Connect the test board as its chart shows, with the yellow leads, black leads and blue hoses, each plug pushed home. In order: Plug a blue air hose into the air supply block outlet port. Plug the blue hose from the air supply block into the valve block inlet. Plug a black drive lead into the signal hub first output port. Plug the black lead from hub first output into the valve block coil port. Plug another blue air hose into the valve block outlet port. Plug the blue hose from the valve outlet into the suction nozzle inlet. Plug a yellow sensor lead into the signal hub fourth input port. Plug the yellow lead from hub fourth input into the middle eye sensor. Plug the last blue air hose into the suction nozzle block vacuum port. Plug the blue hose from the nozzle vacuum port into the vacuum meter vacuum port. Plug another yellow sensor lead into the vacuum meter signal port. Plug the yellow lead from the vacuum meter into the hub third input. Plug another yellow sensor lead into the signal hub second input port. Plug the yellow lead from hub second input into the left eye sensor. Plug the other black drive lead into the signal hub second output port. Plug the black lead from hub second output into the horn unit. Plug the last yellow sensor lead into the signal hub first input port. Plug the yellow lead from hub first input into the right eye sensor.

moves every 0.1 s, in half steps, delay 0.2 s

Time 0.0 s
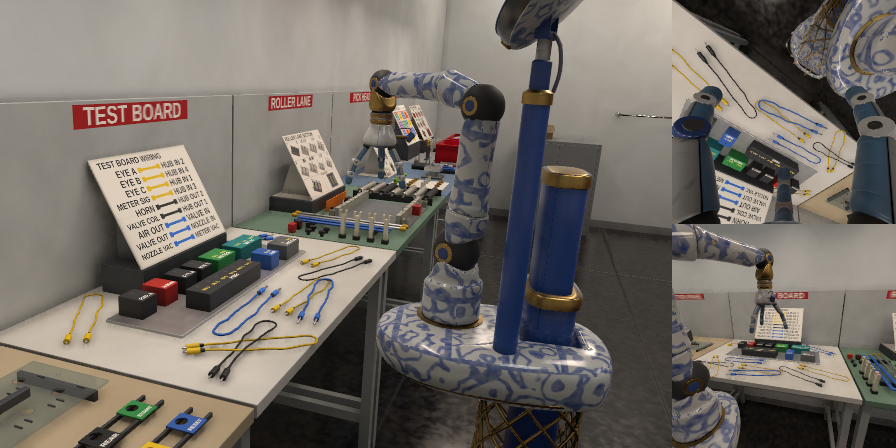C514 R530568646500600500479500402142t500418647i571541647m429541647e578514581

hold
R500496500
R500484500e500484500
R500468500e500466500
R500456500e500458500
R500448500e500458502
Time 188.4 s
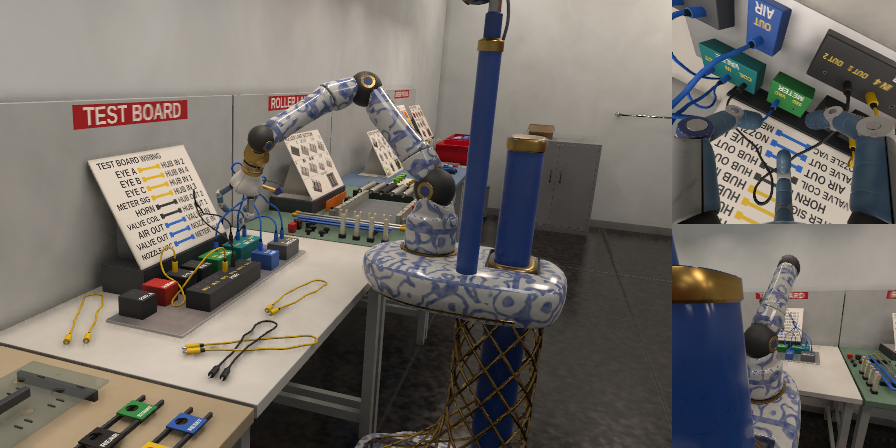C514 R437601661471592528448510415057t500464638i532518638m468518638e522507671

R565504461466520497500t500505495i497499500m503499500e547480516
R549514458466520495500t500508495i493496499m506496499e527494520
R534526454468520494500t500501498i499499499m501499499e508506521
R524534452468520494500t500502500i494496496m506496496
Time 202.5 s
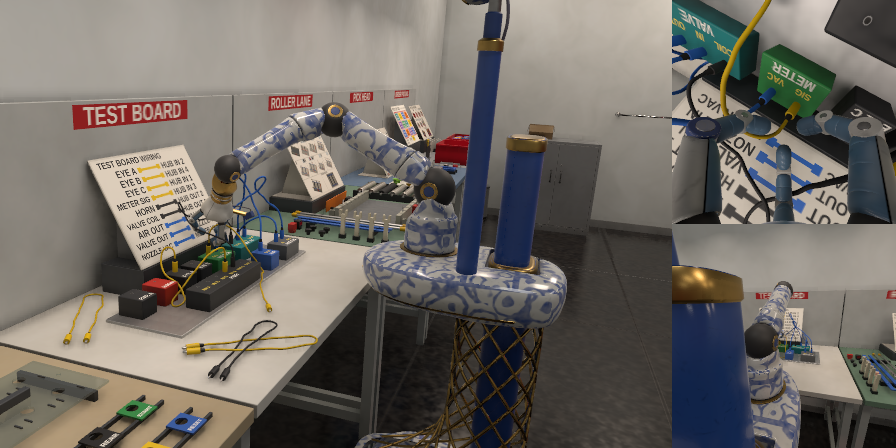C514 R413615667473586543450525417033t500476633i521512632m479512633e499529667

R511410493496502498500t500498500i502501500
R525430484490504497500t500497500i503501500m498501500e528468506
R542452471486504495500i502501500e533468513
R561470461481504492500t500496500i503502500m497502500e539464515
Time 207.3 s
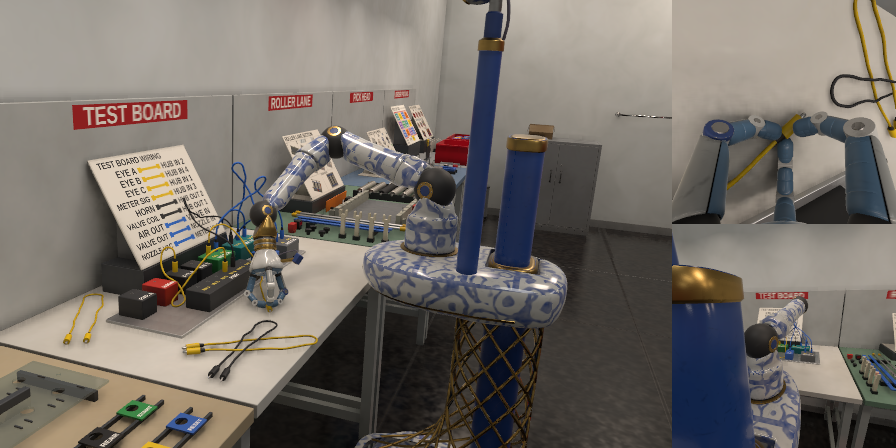C514 R462648606513585449426474438013t500488632i516509631m490507632e500549687

R502458500t500504498i498500500m504497497e512476505
R502452500i497499499
R500456502t500504498i497498498m505497497
R500474500t500504498i496497498m506495496
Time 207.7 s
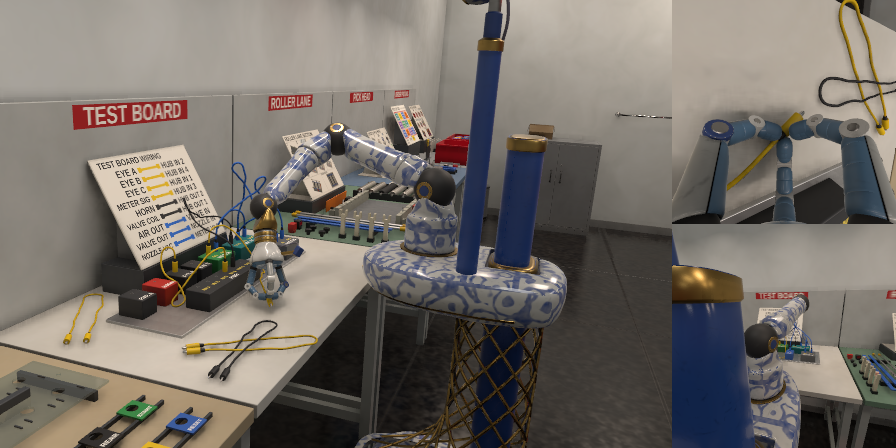C514 R462642606512585449426474438009t500489631i513508630m491506631e502547688

R500492500t500505497m507495495
R500498500t500506497i496498498m508494494
Rt500507496i496498498
Ri495497498m509493493
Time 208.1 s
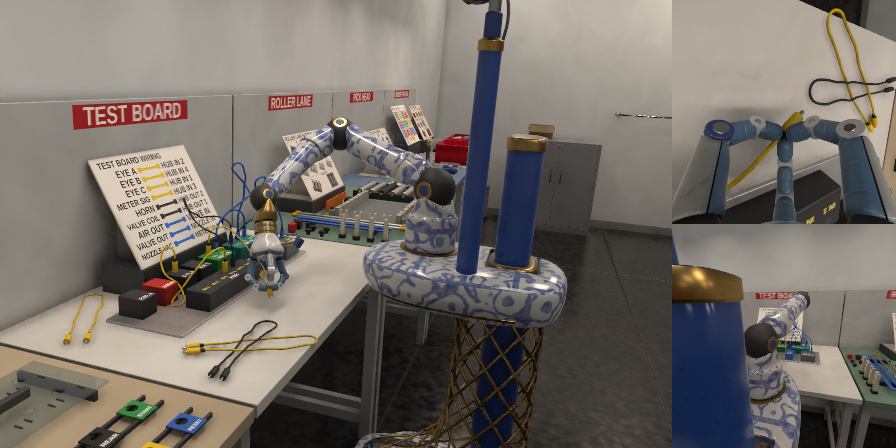C514 R462637606513585449426474438006t500489632i510506629m491507632e503543688

R498498498502500500500t500508495i495497497m510492492
R487484491514502503500t500508495i496498498m511491492
R477470484528506504500
R473462480536508507500t500509494i496497498m512490490
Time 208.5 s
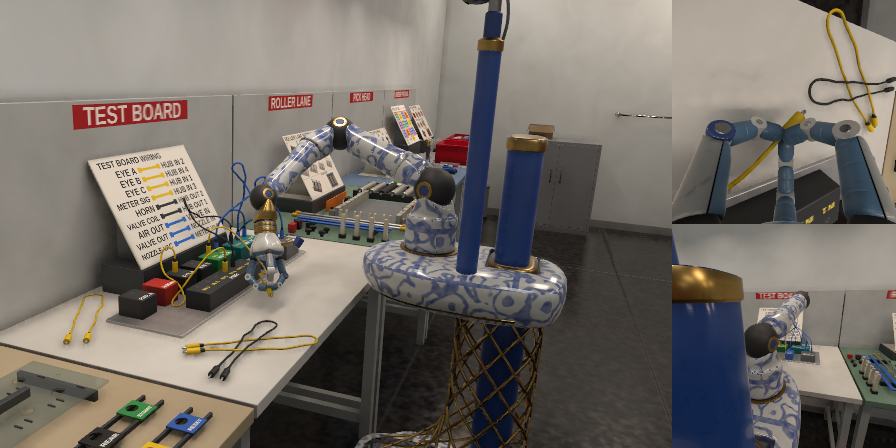C514 R461635606512587453426476437002t500491632i506504627m492507632e503540685

R469460480536506507500t500510494i495497497m513490489
R469462484536506507500t500511493i494496496m513489488
R471466492538508507500i493496495m514488487
R472470500538508507500t500512492i492495495m515487486
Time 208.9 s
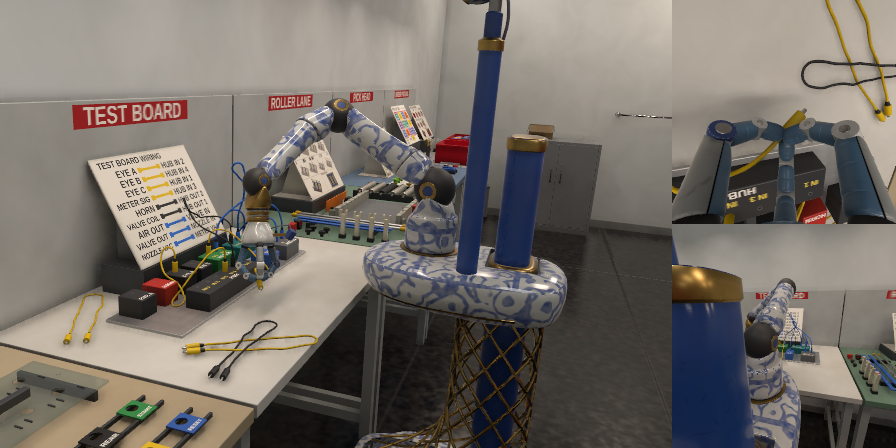C514 R454628602506597477423489437002t500491632i506504628m493508633e501526666

R471472508536506505500t500513491i491495494m516487485
R471478516536506505500i491494493m517487484
R470484520538508505500t500514490i490494492m518486483
R472484522538508503500e488512445
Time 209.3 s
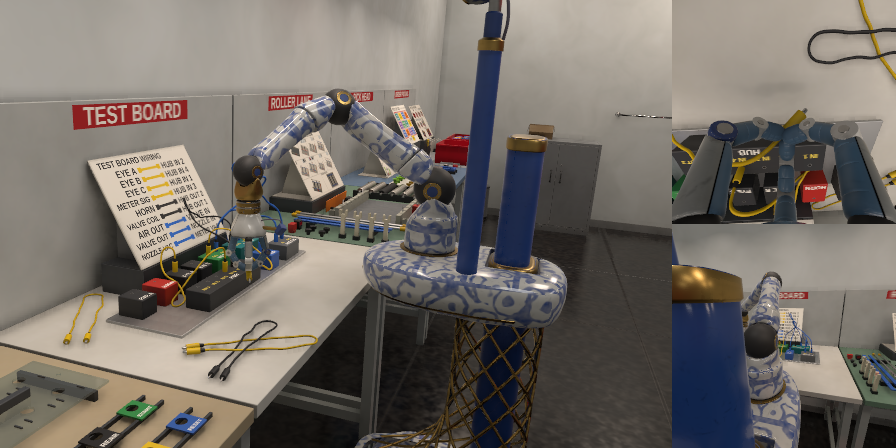C514 R448622605501600504420503440001t500492633i506504628m493508634e500521650

R472484524538506503500e486518449
R472484526538506505500t500514489i489493492
R472484524538506505500
R470484524538504503500
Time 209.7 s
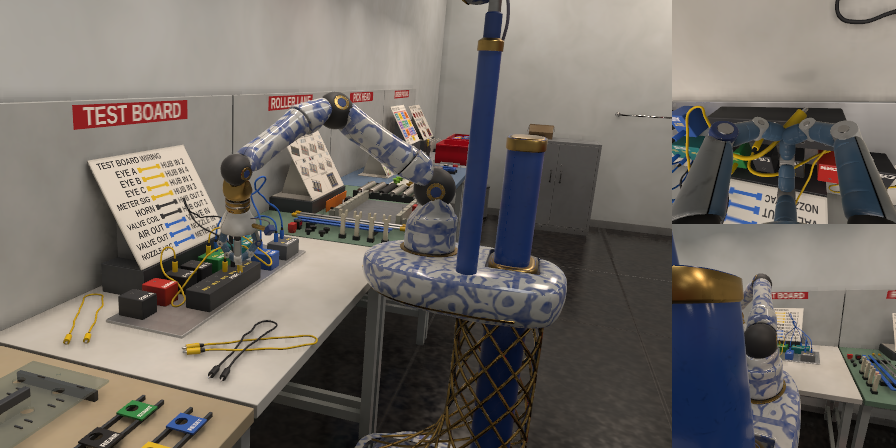C514 R442618610500596527417515446001t500492633i506504628m494508634e498523641

R468484526538504503500t500515489m518485482
R468486530538502503500
R470492530536500503500i489493491
R472506530530500502500m518485481
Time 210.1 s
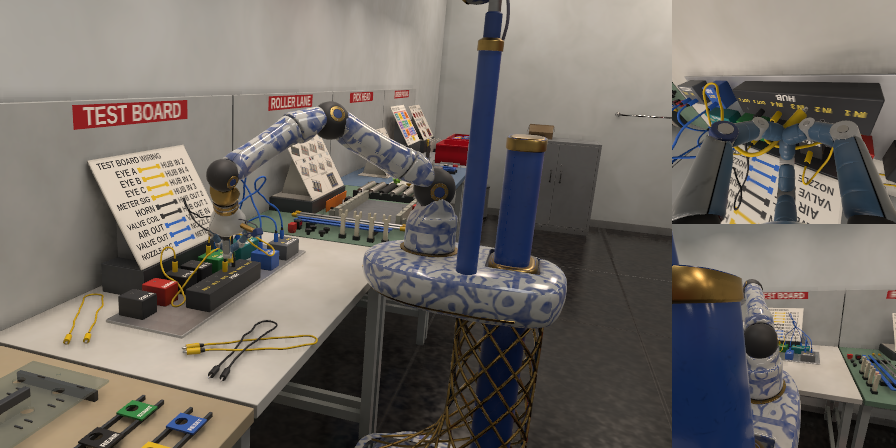C514 R434613617499583555415528456001t500492633i506504629m494508634e494531627

R474520528524500502500
R478532522516500499500
R485538515510500501500
R489532511t500514489i490494492m516486483
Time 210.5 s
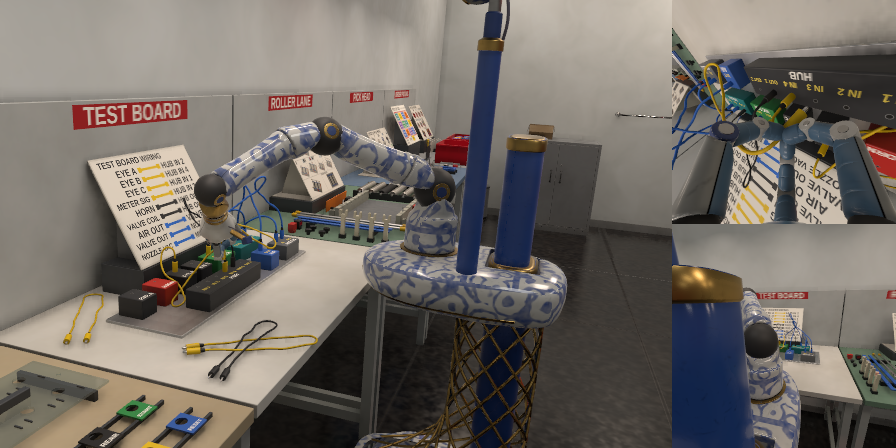C514 R428616623499572569414535462001t500492634i506504629m494508634e491541621

R493522508502500500500t500512492i493496495m514488487
hold
R500504500
hold
